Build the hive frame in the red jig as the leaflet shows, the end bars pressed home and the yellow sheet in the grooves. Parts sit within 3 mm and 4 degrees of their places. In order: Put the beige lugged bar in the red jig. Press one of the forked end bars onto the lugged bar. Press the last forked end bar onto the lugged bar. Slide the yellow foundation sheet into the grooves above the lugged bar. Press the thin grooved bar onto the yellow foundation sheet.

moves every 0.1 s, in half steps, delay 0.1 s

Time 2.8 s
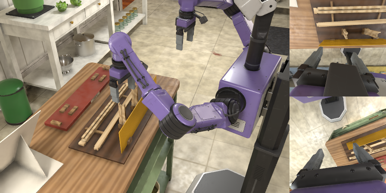C537 R544652546500600500445500417094e607624594 L477669474500600499555501583094e523651414

hold
R500496500 L500496500
R500488500e500488500 L500486500e500488500
R500474500e500472500 L500472500e500472500
R500456500e500456500 L500456500e500456500
R501442502e500446497 L501444502e501444502
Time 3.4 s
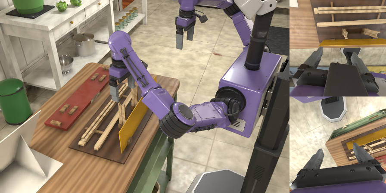C537 R544650546501600500445500417094e607620594 L477667474500600499555501583094e523648414

R501432502e502442493 L503434500e502438503
R500438500e502444496 L500438500e501442502
R502440499e500444497 L500440500e501442502
R502444499e500444500 L500444500e500444500
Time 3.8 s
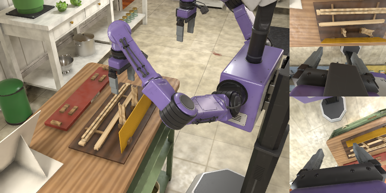C537 R544640546500600500445500417094e607611593 L477657474500600499555501583094e523638414

R500444500e500444500 L500444500e500444500
R500446500e501446502 L500446500e499446498
R500448500e501446502 L500446500e499448498
R500444500e500444500 L500444500e500444500
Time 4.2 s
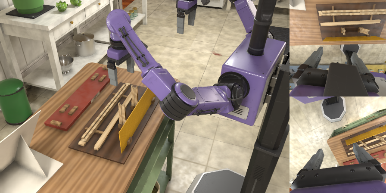C537 R544631546500600500445500417094e607602593 L477648474500600499555501583094e523629414

R500444500e501444502 L500444500e500444500
R501444502e500444500 L501444502e500444500
R501444502e500446500 L503444500e500446500
R501446502e500446500 L503446500e500448500
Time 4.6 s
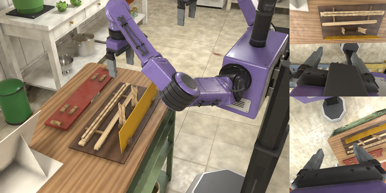C537 R544622546500600500445500417094e607593593 L477639474500600499555501583094e523620414

R500448500e498448501 L500448500e499448498
R502456499e498450507 L500456500e499452496
R500470500e498460507 L500470500e499464496
R500484500e499476506 L500484500
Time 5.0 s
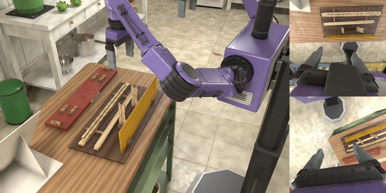C537 R544613546500600500445500417094e607585593 L477630474500600499555501583094e523612414

hold
hold
hold
hold
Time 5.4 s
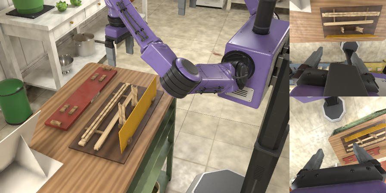C537 R544612546500600500445500417094e607584594 L477629474500600499555501583094e523611414

hold
B500500503
B501500510
B503500520
L500500497 B505500530
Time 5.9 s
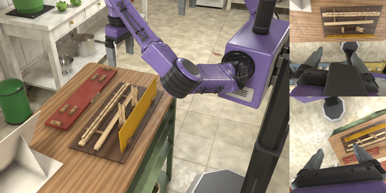C537 R544612545500600500446500416094e604584594 L477629472500600499554501584094e525611412

B506500539
B507500548
L500500497 B509500556
R500498497 B510501564
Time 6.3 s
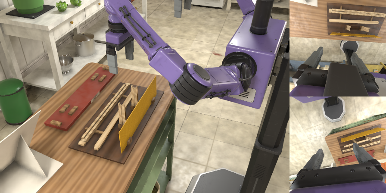C537 R537612537500600500456500410094e591584592 L479629457500600499544501590094e534611402

B511501570
B512501576
L500500497 B513501580
B513501585
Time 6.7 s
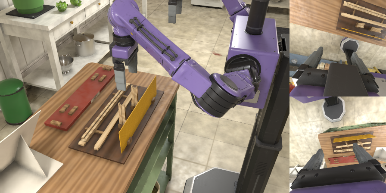C537 R527612522500600500474500403094e568583586 L486629432500600499526501597094e552611388

B513501587
R502500499 B513501589
B514501590
L502498499 B514501590
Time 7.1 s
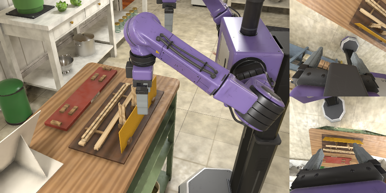C537 R520612501500600500498500400094e544583573 L502629404501600499502501600094e577611377

B514501588
B513501585
B513501581
B512501576
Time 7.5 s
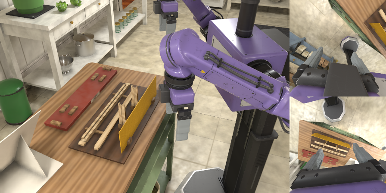C537 R518612479500600500522500402094e525583555 L524629380501600500478501598094e602611372

B511501571
L500500503 B509501564
B509501557
B508501548
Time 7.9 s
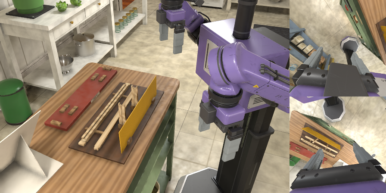C537 R520612461500600501540500408094e513583538 L545629366501600500460501592094e622611373

B506501540
R498500504 L497500502 B504500530
L497498502 B503500521
B502500511
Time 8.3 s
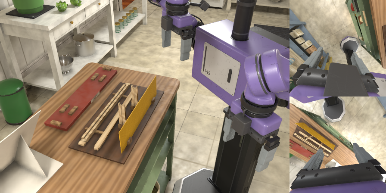C537 R523612452500600501550500413094e508583530 L557630360501600500450501587094e632611374

L497498502
hold
hold
hold
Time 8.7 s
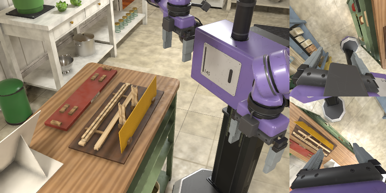C537 R523612452500600500551500414094e508583529 L558629359501600500449501586094e633611375

hold
R495504506500506500460
R487508513500514500460
R473518523500526500474
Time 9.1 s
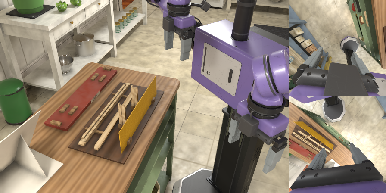C537 R523613452500600500548500413054e507584530 L559629359501600500449501586094e633611375

R461526532500534500500
R455532540500542500500
R452536542500546500500
R453536544500550500500
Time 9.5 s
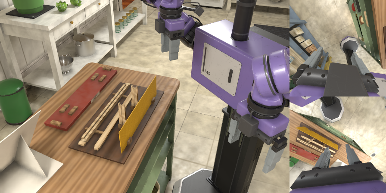C537 R516617458500600500529500404050e502586536 L558629359501600500449501586094e633611375

R453538544500550500500
R451538545500550500500
R451538545500550500500
R451538545500550500500
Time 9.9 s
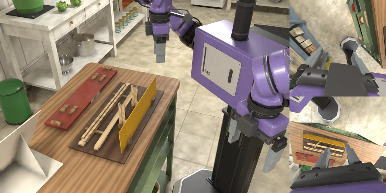C537 R509624465500600500501500400050e497590545 L559629359501600500449501586094e633611375

R451540545502550499500
R450540543502548499500
R450538540500548500500
R449536539501548502500
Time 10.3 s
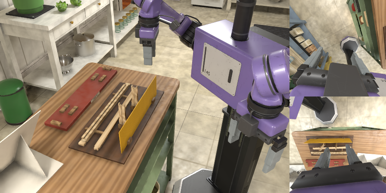C537 R501630472501600500473500404050e494595553 L558629359501600500449501586094e633611375

R450536540501550502500
R452536539500550500500
R452538539500550500500
R455538540500550500500
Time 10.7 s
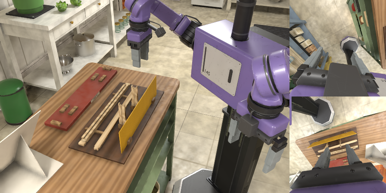C537 R493636478501600500447500415050e492599560 L559629359501600500449501586094e633611375

R455538540500550500500
R456536538500550500500
R458538537500550500500
R460538536500548500500
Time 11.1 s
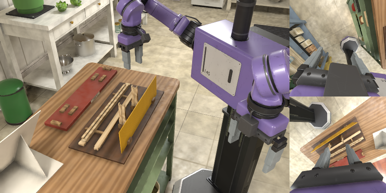C537 R486642484501600499425500433050e491604566 L558629359501600500449501586094e633611375

R463538534500548500500
R463538534501548502500
R464538532501550502500
R464540532502550499500
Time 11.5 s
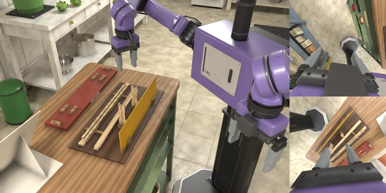C537 R480649489500600499410500456050e491608571 L558629359501600500449501586094e633611375

R465542529502550499500
R465540529500550500500
R465540529501550502500
R469540529500550500500
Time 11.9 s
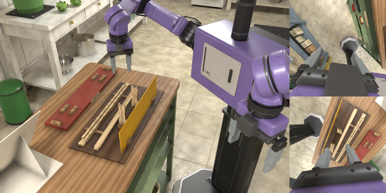C537 R474655494501600500401501483050e491613575 L558629359501600500449501586094e633611375

R469540529500550500500
R472540526500548500500
R469542526500548500500
R471542525501548502500
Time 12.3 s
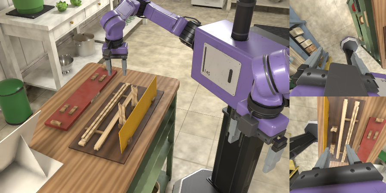C537 R469662498501600500401501511050e491617579 L558629359501600500449501586094e633611375

R471544525500548500500
R466556528501540502500
R460574533500530500500
R454596538e501548524
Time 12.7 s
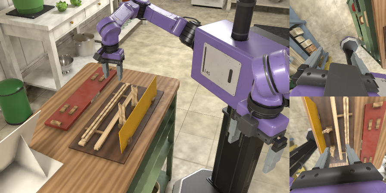C537 R464671502500600500406501534050e491621581 L559629359501600500449501586094e633611375

R449614542
R450628540
R455636537
R466636528
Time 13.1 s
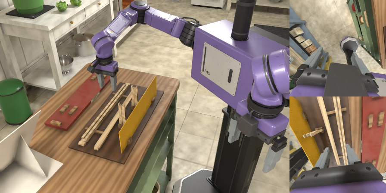C537 R456690509501600500407501537050e491629584 L558629359501600500449501586094e633611374

R477630523
R488608514
R495582506
R498548501
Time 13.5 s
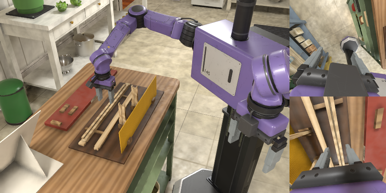C537 R453709512501600500407501537050e490634584 L558629359501600500449501586094e633611374

hold
hold
R500500500
hold
hold
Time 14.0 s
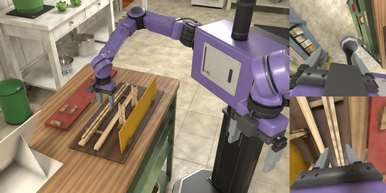C537 R452712512500600500407501537050e490635583 L558629359501600500449501586094e633611374

R501510502
R502520503
R504534505500502500500
R502542503
R501542502
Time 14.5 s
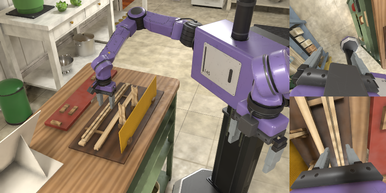C537 R453716512500600500407501537050e489636583 L558629359501600500449501586094e633611374

R500536500
R500524500
hold
hold
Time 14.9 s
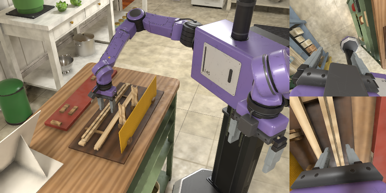C537 R453721512500600500407501538050e489637582 L558629359501600500449501586094e633611374

R501500502498500501465
hold
hold
hold
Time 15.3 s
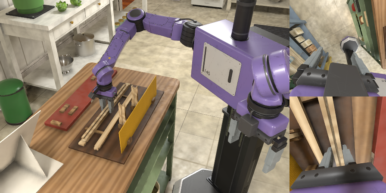C537 R453721512500600499407500538026e489637583 L558629359501600500449501586094e633611374

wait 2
R496482505
R490466513
R467452535
R442452559
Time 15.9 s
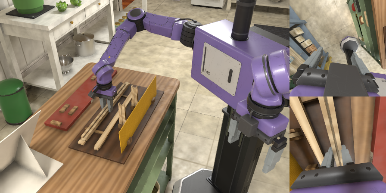C537 R452718513500600499407500538026e490636584 L558629359501600500449501586094e633611374

R419464585
R405480600503500500500
R399490608
R395494610503498500500
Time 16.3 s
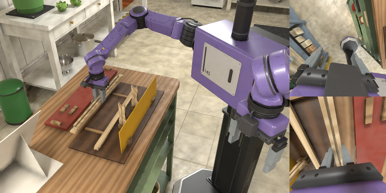C537 R439713526500600499407501537026e492635588 L558629359501600500449501586094e633611375

R399496608
R407498599
R428510577
R452518552
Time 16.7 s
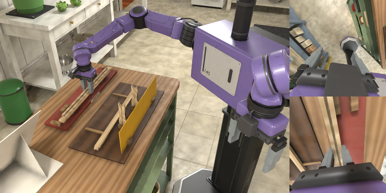C537 R423712543501600499407501537026e491635586 L558629359501600500449501586094e633611374

R475518527
R490510513
hold
hold
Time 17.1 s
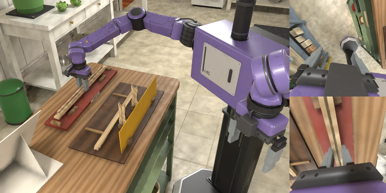C537 R419715549500600500407500537026e490636584 L558629359501600500449501586094e633611374

hold
hold
R500502497
R503506498497500500500
R505512496
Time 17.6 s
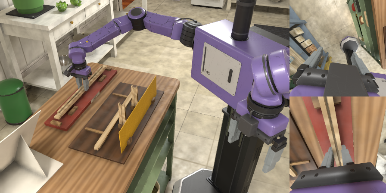C537 R419715549500600500407500537026e490636584 L558629359501600500449501586094e633611374

R504514499
R503514500
R501512502e498512501
R500512500
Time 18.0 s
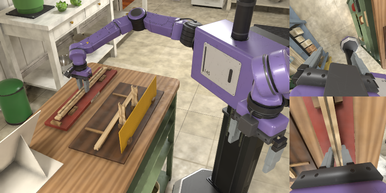C537 R419718548500600499407501537026e490637585 L558629359501600500449501586094e633611374

R500512500
R500514500
R502514499
R502512499
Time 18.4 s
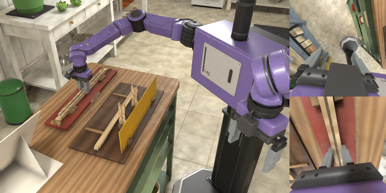C537 R419720548500600499407501537026e490639584 L558629359501600500449501586094e633611375

R502508499
hold
hold
hold
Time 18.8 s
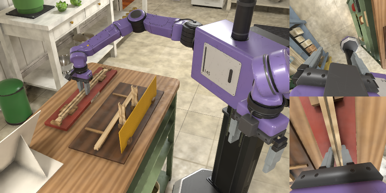C537 R419721548500600499407501537026e490639584 L558629359501600500449501586094e633611375

R500500500
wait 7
R500502500500500500515
R502502499500500500520
R504488499
